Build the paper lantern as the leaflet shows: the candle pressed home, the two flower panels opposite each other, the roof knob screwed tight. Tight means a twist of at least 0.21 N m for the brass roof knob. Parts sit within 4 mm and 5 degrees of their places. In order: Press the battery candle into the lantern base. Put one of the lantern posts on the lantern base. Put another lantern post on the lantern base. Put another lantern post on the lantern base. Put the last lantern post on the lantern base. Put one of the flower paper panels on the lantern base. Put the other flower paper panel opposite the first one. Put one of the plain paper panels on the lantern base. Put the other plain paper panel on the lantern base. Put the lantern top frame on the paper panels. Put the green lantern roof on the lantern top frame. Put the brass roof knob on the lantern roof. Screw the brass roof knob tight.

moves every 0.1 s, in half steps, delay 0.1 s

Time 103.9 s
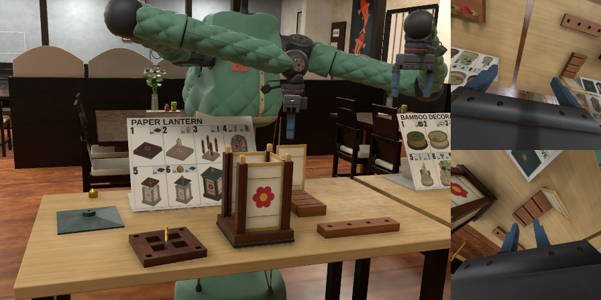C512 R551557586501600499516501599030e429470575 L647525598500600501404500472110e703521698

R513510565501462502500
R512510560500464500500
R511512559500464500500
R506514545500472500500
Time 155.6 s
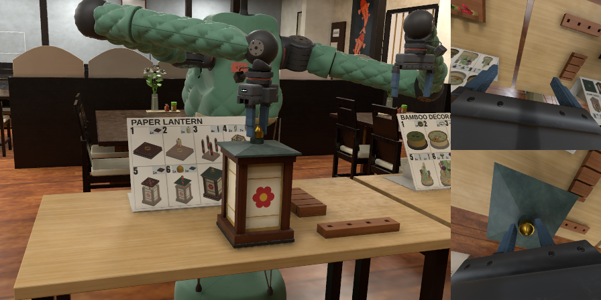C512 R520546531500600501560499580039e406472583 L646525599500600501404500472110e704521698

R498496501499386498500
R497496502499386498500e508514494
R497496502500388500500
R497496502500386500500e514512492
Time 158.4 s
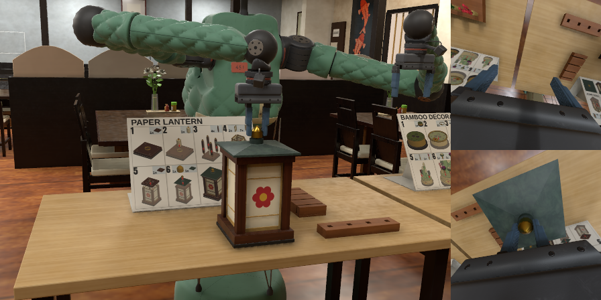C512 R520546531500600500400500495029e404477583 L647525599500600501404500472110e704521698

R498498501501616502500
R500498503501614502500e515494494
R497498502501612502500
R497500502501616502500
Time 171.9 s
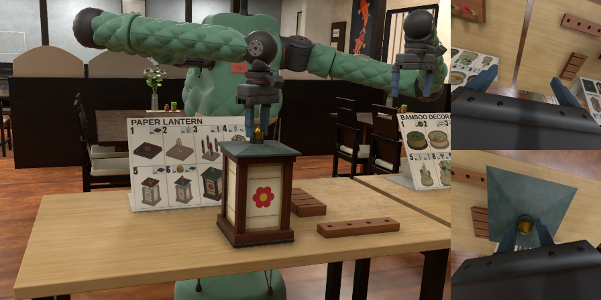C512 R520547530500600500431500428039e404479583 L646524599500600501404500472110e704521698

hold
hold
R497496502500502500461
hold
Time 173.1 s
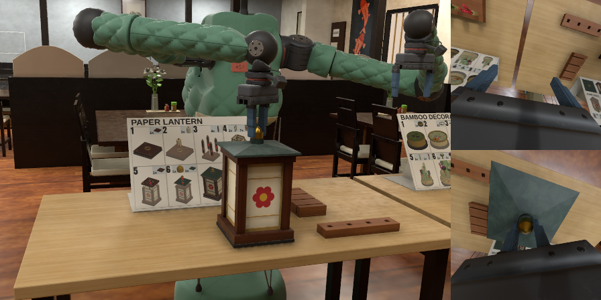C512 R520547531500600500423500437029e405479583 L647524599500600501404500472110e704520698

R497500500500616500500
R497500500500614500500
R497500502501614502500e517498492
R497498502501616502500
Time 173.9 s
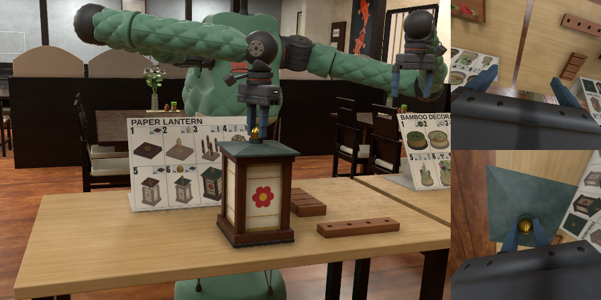C512 R520547531500600500445500583029e405476583 L647525599500600501404500472110e704521698

R496500501501616502500
R497500502501614502500
R498500504501612502500e515496494
R497500502500616500500
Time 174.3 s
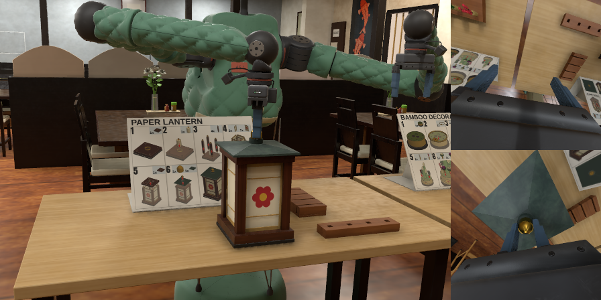C512 R521547530500600501526499597029e406474583 L647525599500600501404500472110e704521698

R495500504500614500500
R495500504500614500500e515496494
R497500502501612502500
R497502502501616502500
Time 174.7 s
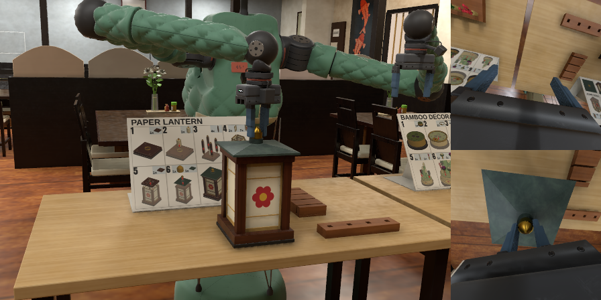C512 R520547530500600500589499546029e406472583 L647524599500600501404500472110e704521698

R497500502500614500500e514496495
R497500502500616500500
R497500502500616500500e518490494
R496500501500616500500
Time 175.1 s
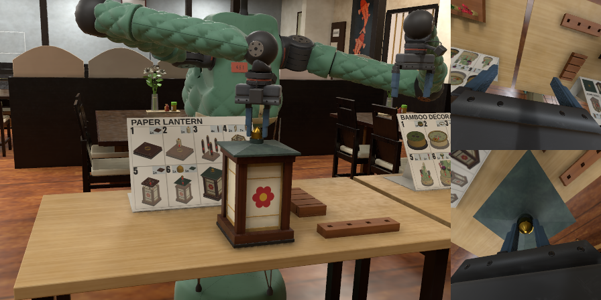C512 R520547530501600500594500465029e406470583 L647525599500600501404500472110e704521698

R496500501500616500500
R497500502500614500500
R497500502501616502500e520492493
R500500503501612502500
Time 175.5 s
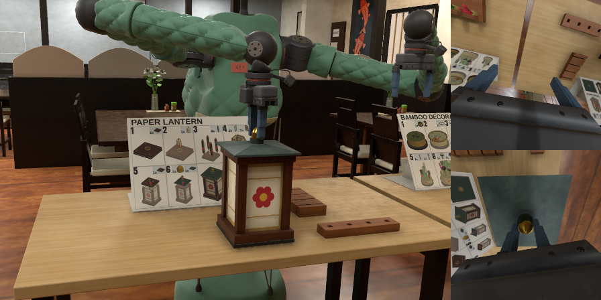C512 R520547530501600500536499407029e406467584 L647525599500600501404500472110e704521698

R500500503500588500500
R498500501500544500500
R497500502500512500500
hold
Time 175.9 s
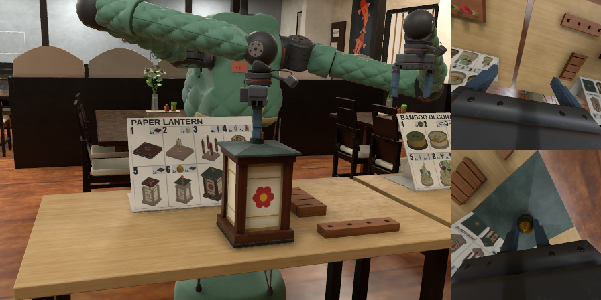C512 R520547530500600500486500401029e407465584 L647525599500600501404500472110e704521698

hold
R498500501500498500514
R498500501500498500510
hold
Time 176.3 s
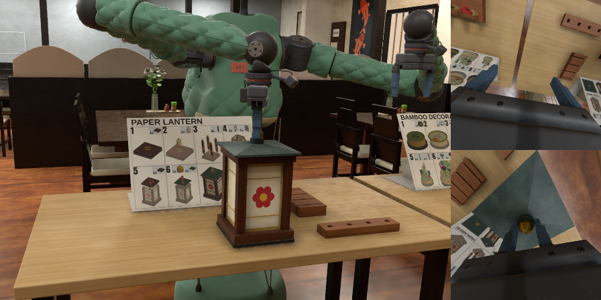C512 R520547530500600500486500401043e407465584 L647525599500600501404500472110e704521698

hold
R497496502500498500500
R497496502500464500500
R498496501500422500500e516512491
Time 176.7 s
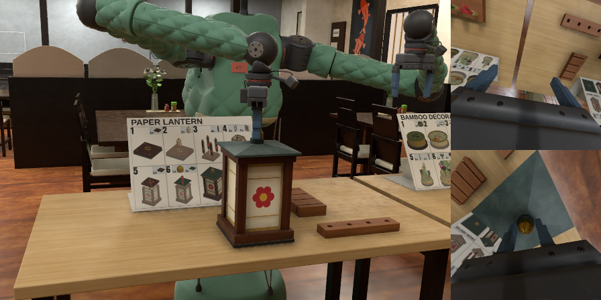C512 R520547530500600500489500401039e407465584 L647524599500600501404500472110e704521698

R498496501502400499500
R498496501502392499500
R497498502499392498500e507520492
R497498502499390498500
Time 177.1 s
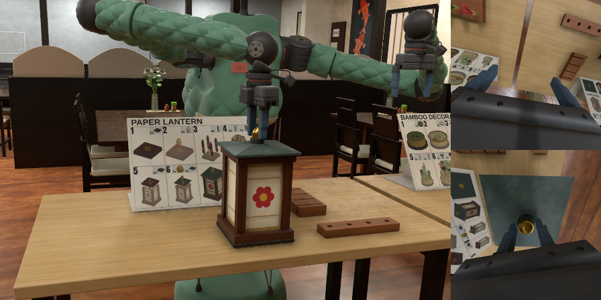C512 R520547530500600501558500419039e407467584 L647525598500600501404500472110e704521698

R497498502500392500500
R497500502500394500500e510516493
R498498501499392498500
R498496501499392498500
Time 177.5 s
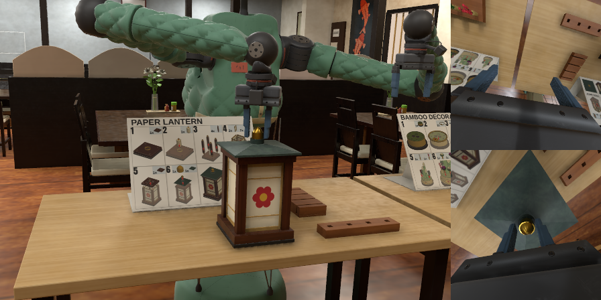C512 R520547530500600501599500485039e406470583 L646525598500600501404500472110e704521698

R497498500500394500500e510518493
R496498501500392500500
R497498502500390500500e514510492
R497496502500392500500
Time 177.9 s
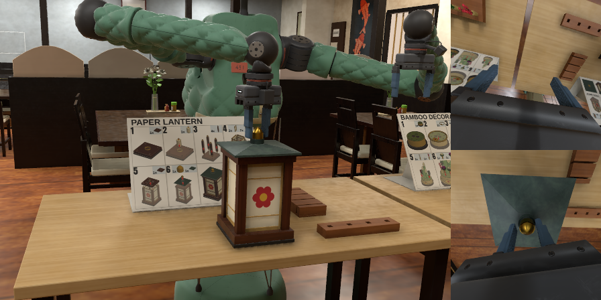C512 R520547530500600501580500560039e406472583 L647525598500600501404500472110e704521698

R498494501499394498500
R497498502502390499500
R497498502502390499500e514512492
R497498502500394500500
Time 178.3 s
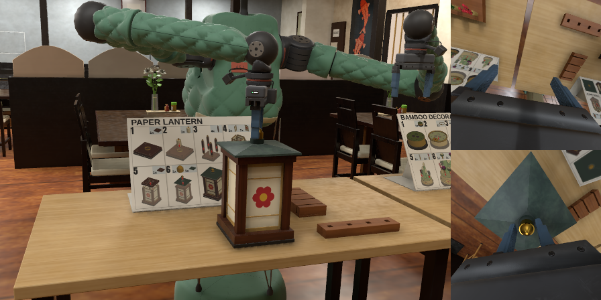C512 R520547530500600501514499599039e405474583 L647525599500600501404500472110e704521698

R498496504499392498500
R497498502499390498500
R498498501500392500500e514512492
R500498503500394500500
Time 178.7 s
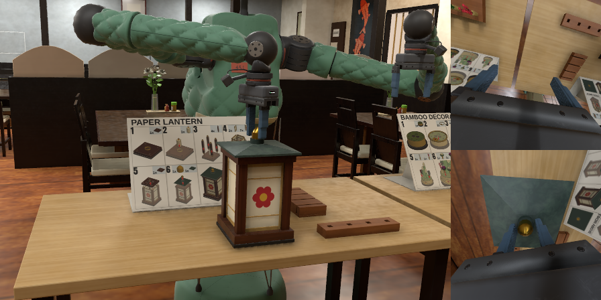C512 R520547531500600500439500579039e405476583 L647525599500600501404500472110e704521698

R501496502500394500500
R498496501500394500500e512510493
R498496501500426500500
R498496501500470500500
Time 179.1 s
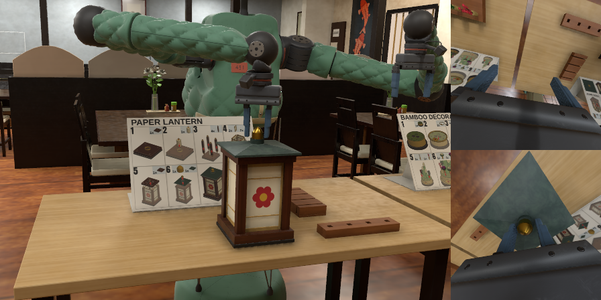C512 R520547531499600500401499517039e405477583 L647525598500600501404500472110e704521698

hold
R498498501500500500461
R497498502
hold
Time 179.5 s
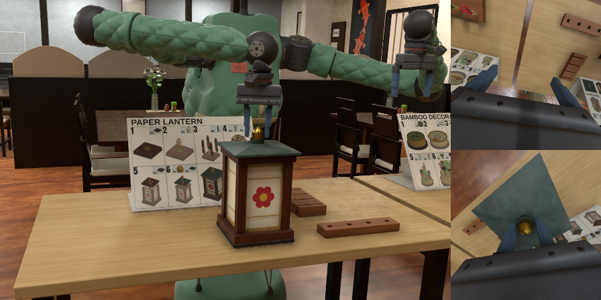C512 R520547531499600500400499510039e405477583 L647525599500600501404500472110e704521698

hold
R497498502500504500500
R497498502500536500500
R497498502500578500500
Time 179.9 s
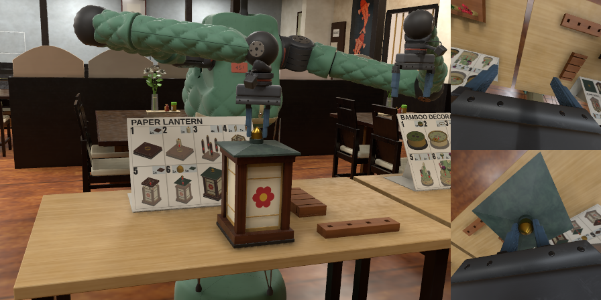C512 R520547531499600500401499514029e405477583 L647525598500600501404500472110e704521698

R497498502500602500500e515498494
R497498502500608500500
R497498502500606500500
R497498502500608500500e511500494
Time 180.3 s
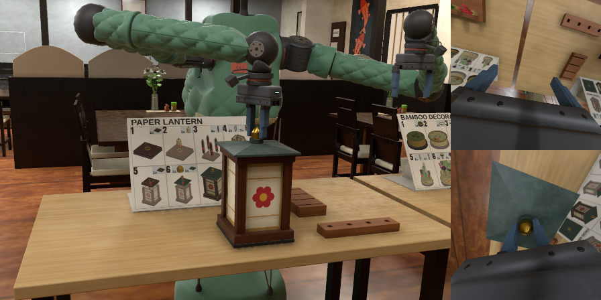C512 R520547531499600501435499576029e405476583 L647525599500600501404500472110e704521698

R497498502500610500500
R497498502500608500500e515496494
R496498501500610500500
R497498500500608500500
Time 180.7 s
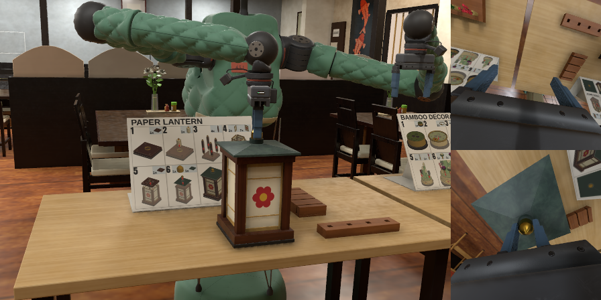C512 R520547531500600501508499600029e405474583 L646525599500600501404500472110e704521698

R497498500500610500500e515496494
R497498502501610502500
R497498502501610502500
R497498502500610500500e515496494
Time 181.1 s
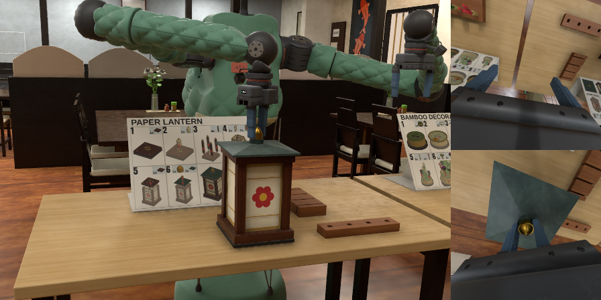C512 R520547530500600501577500563029e406472583 L647524599500600501404500472110e704521698

R497498502500606500500
R496498501500608500500
R496500501500610500500e515496494
R496500501500614500500
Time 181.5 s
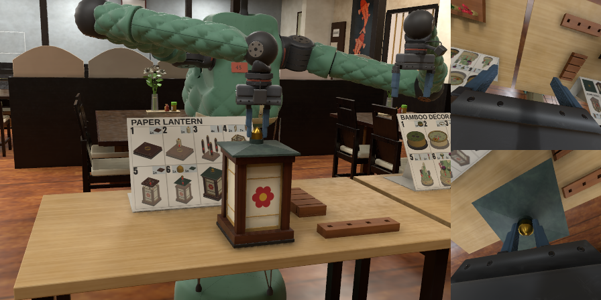C512 R520547530501600501600499492029e406471583 L647525599500600501404500472110e704521698

R497500502501612502500
R497500502501610502500e520492493
R498500501500612500500
R497500502498608501500
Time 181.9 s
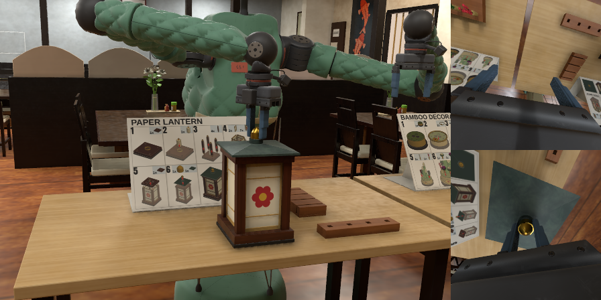C512 R520547530501600500564500423029e406468584 L647525599500600501404500472110e704521698

R497498502500576500500
R497498502500532500500
R498498501500508500500
hold
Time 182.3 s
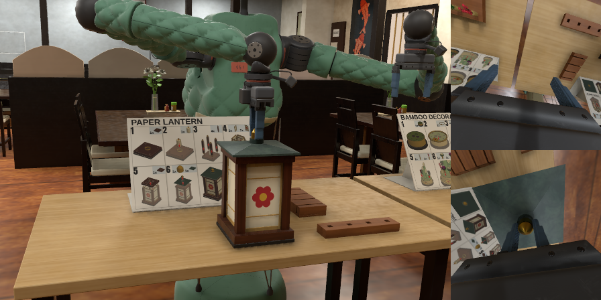C512 R520548530501600500525500403028e406467584 L646525598500600501404500472110e704521698

hold
R497498502500542500500
R497496502500578500500e520494493
R497496502500560500500
